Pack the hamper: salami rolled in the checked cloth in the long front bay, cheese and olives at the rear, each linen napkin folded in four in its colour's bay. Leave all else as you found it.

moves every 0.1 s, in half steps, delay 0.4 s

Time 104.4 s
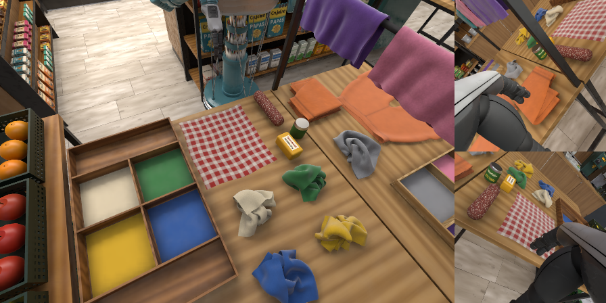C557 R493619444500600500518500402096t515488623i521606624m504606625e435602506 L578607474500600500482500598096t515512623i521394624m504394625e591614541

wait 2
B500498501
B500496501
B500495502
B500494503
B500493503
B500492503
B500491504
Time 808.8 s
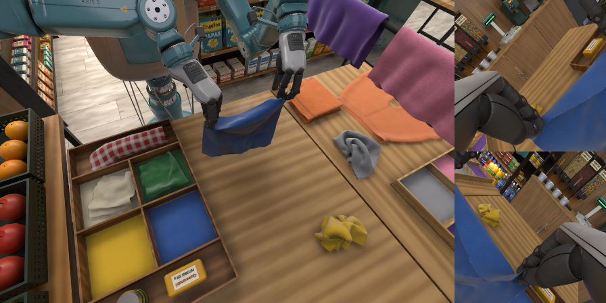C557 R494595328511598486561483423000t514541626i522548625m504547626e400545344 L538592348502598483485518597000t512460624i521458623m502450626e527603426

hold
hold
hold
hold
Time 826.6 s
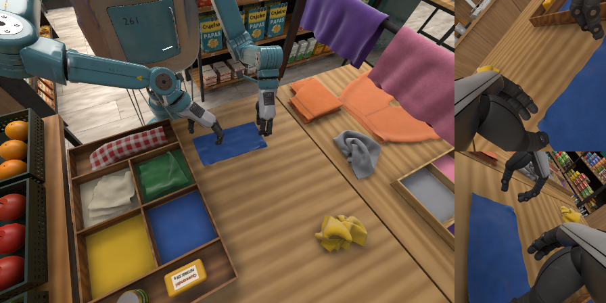C557 R487639351500600500595500469081t515499624i521594626m504594626e398563343 L534643363500600500485500599030t515476624i521430625m504431625e518621451

R504502521501468502500e505504502 L490508516
R505502518500468500500 L491510514500504500500
R503508519500468500500 L492514511500504500500
R503512519500468500500 L496514509500504500500
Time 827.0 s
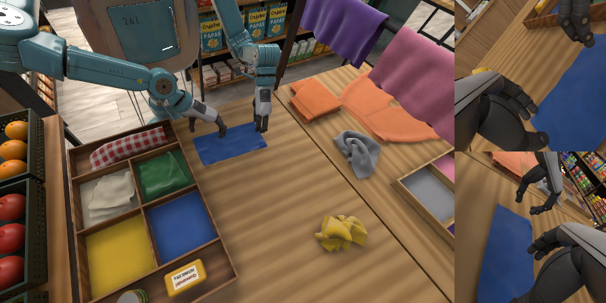C557 R488640356500600500600500496081t515499624i521594626m504594626e400559344 L531644368500600500490500600030t515476624i521430625m504431625e517623457

R503520519502468499500 L495518507500504500500
R504524516499470498500 L495522507
R503522514499474498500 L496520505500502500500
R501516511500480500500 L497514504
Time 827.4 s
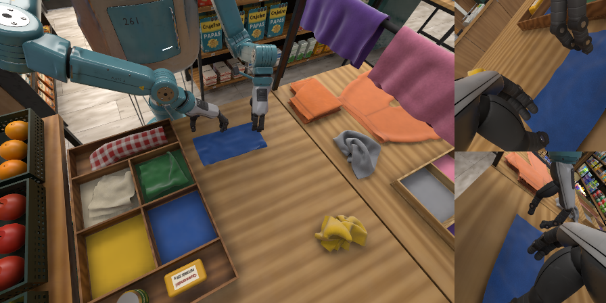C557 R489641359499600500599500516081t515499624i521594626m504594626e401560344 L530646370500600500493500600030t515476624i521430625m504431625e517623459

R501510506 L498506501500502500500
L500502500
hold
hold
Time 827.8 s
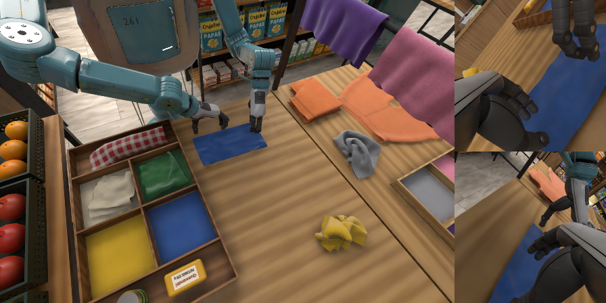C557 R489645363500600500593500536081t515499624i521594626m504594626e402567345 L529650371500600500495500600030t515476624i521430625m504431625e516624462

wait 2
R504500495t500502500i500498500m500498500 L501492502500494500500
R511500492t500508500i500493500m500492500 L502486508500488500500
R517500489t500511500i500489500m500489500 L502478512497484499500e482506505
R523500488t500511500i500489500m500488500 L504474516497478499500
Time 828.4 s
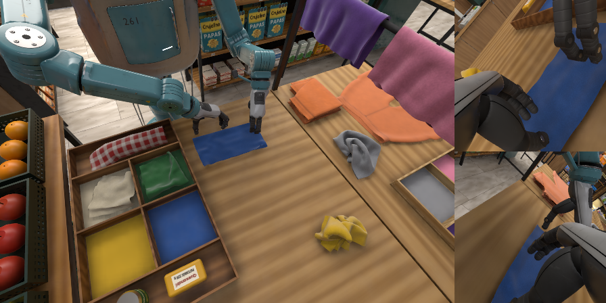C557 R489646363500600500592500538081t515499624i521594626m504594626e403569346 L529651372500600500495500600030t515476624i521430625m504431625e516624462

R526500489498502501500t500502500i500499500m500499499 L503472519497476499500
R523500488t500511500i500494500m500496499 L502474521497476499500
R526498489t500503500i500496500 L500476522497476499500
R525500492t500503500 L499478523497474499500
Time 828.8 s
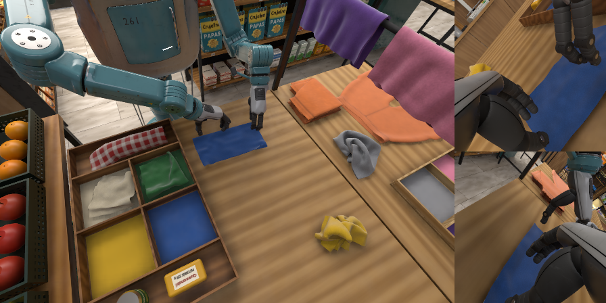C557 R493646361500600501592500538060t515509625i521584626m504584626e405571347 L529646374500600499483501599030t515476624i521430625m504431625e512625463

R526502493t500508499i500494499m500496500 L499480523499472498500
R524504494500502500500t500499500i500500499m500499501 L500480525499470498500
R524506494t500498500i500502500 L498482526497470499500
R525510496m500501500 L497484529496468497500
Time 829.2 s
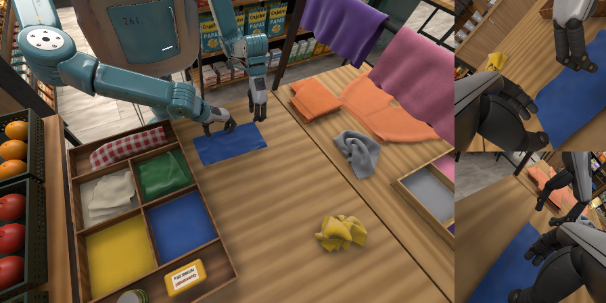C557 R498646359499600500593501538050t515515625i521579626m504580625e409572349 L530641378501600497468504595030t515476624i521430625m504431625e510626465

R525512496499502498500 L496486531498468496500e483504515
R525512496 L493488531498470496500e499500519
R520512499e521520523 L495490525497476499500e497500515
R513508500e514518518 L497494520498482501500
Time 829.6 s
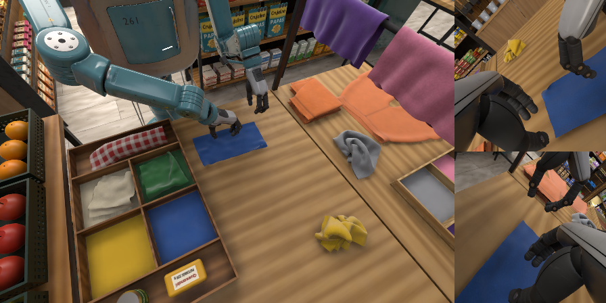C557 R504647358499600500593501537049t515515625i521579625m504579626e416576354 L529637384503600495445506583030t515476624i521430625m504431625e502628467

R506504499e507510510
R503502501
L500500500502500499500
hold
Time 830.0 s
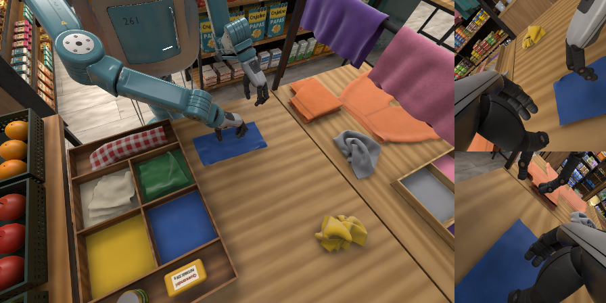C557 R507649357500600500593500536050t515514625i521580625m504579625e419579358 L529635389505600494431508572030t515476624i521430625m504431625e501628470

hold
hold
R502508499500502500500
R502518499
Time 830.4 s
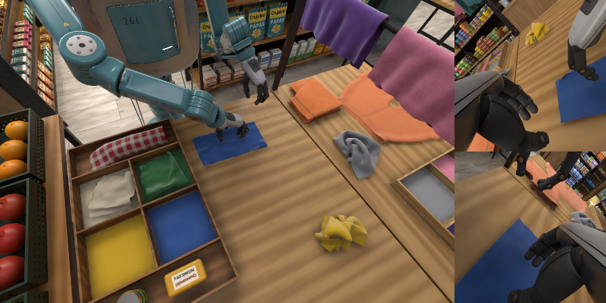C557 R508650357500600500593500536050t515514625i521580625m504579625e420580359 L528635390506600494430508571030t515476624i521430625m504431625e500629470

R501524502
R500522500e506522515
R500514500e504518512
Re502506504
hold
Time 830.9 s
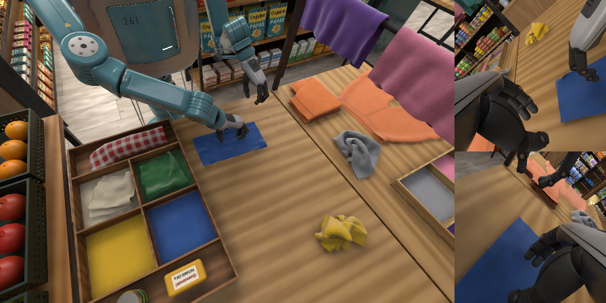C557 R508652357500600500594500535050t515514625i521580625m504579625e421582361 L528635390506600494430508571030t515476624i521430625m504431625e500629470

hold
hold
R500502500
R500504500
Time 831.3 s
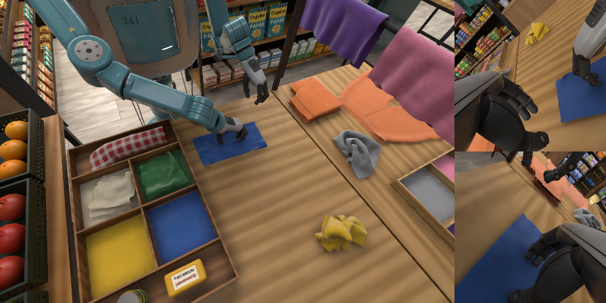C557 R508655357500600500594500535050t515514625i521580625m504579625e421584362 L528635390506600494430508571030t515476624i521430625m504431625e500628470

R501504502
R500504500
R500504500
R500504500
R500504500
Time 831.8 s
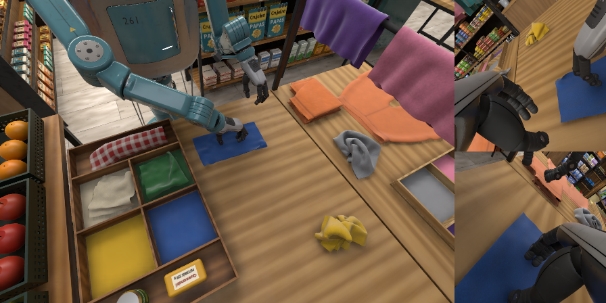C557 R508655357500600500594500535050t515514625i521580625m504579625e421584362 L528635390506600494430508571030t515476624i521430625m504431625e500628470

R500504500
R500504500
R500504500
R500504500
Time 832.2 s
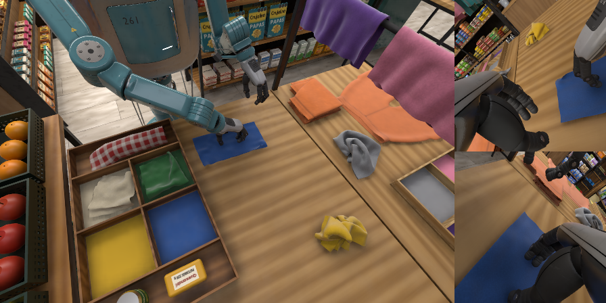C557 R508656357500600500594500535050t515514625i521580625m504579625e422585363 L528635390506600494430508571030t515476624i521430625m504431625e500628470

R500506500
hold
hold
hold
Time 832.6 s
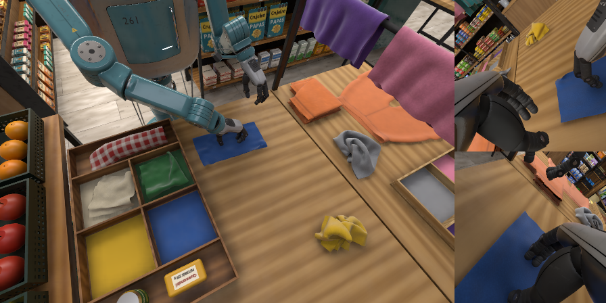C557 R508657357500600500594500535050t515514625i521579625m504579625e422585364 L528635390506600494430508571030t515476624i521430625m504431625e500628470

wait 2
R498508501
Rt500501500i499500500
Rm501501501
R499506498501500502500
hold
R498508501m500501500
Ri501500500
hold
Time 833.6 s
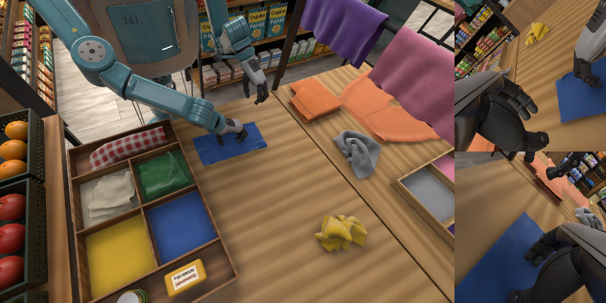C557 R508657357500600500594500535050t515514624i521579625m505579625e422585364 L528635390506600494430508571030t515476624i521430625m504431625e500628470

hold
Rt501502500
Rt500505500i500495500m500496500
hold
Rt500505500i500495500m500495500
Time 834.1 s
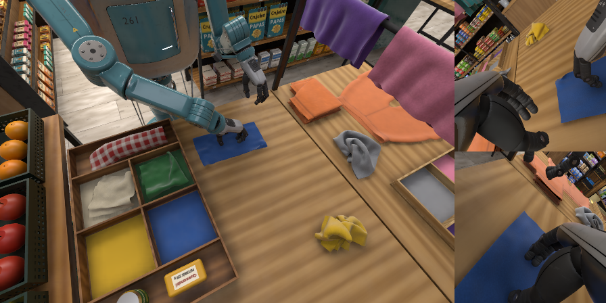C557 R508657357500600500594500535050t515514624i521579625m505579625e422585364 L528635390506600494430508571030t515476624i521430625m504431625e500628470

Rt500505500i500495500m500496500
Ri500495500m499496500
Rt500505500i500495500m499496500
Rt500505500i500495500m500496500
R498506501t501505500i500495500m500496500
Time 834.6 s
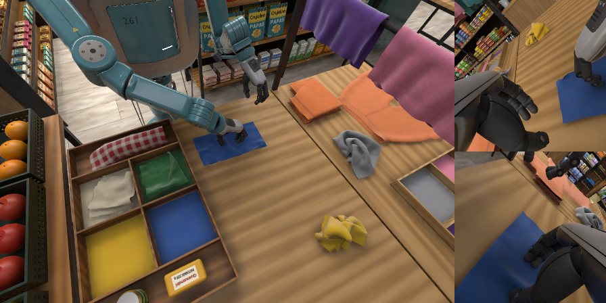C557 R508657357500600500594500535043t515517625i521575625m505575625e422585364 L528635390506600494430508571030t515476624i521430625m504431625e500628470

Rt501506500i500495500m500496500
Rt501506500i500494500m500496501
R500508500t500506500i500494500m500496501
Rt500507500i500494500m500495500
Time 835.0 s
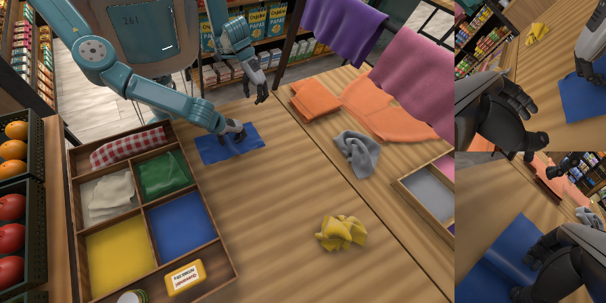C557 R508657357500600500594500535035t514520625i521569625m504570625e422585364 L528635390506600494430508571030t515476624i521430625m504431625e500628470

R498508501t500507500i500494500m500494500
Rt500507500i500494500m500494500
Rt500508500i500493500m500494500
Rt500508499i500493499m500494499
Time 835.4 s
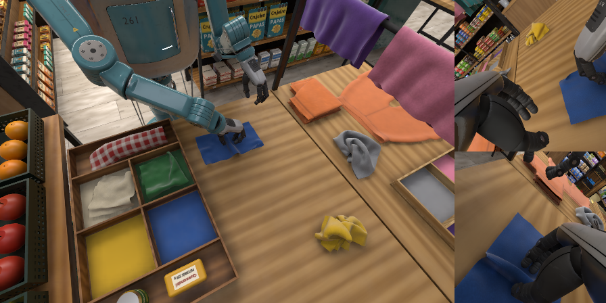C557 R509656357500600500594500535023t515525625i521562626m504564626e423585364 L528634390506600494430508571030t515476624i521430625m504431625e500628470

Rt500503499i500493499m500494500
Ri500494499m500495500
Ri500495499m500495500
Ri500496499m500494500
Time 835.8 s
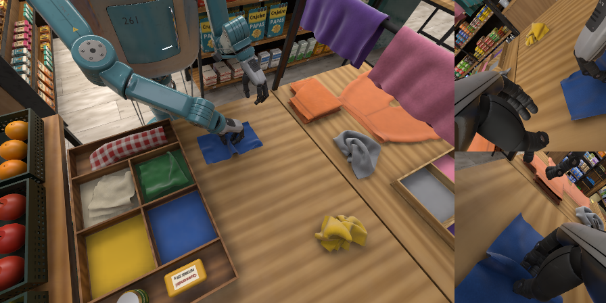C557 R508656357499600500594501535010t514531625i521555626m504556625e422585364 L528634390506600494430508571030t515476624i521430625m504431625e500628470

R498506501t501503499i500501500m500500499
Rt501508498i500498499m500499499
Rt502515496i499494497m500498498
Rt502520494i498489496m501495498
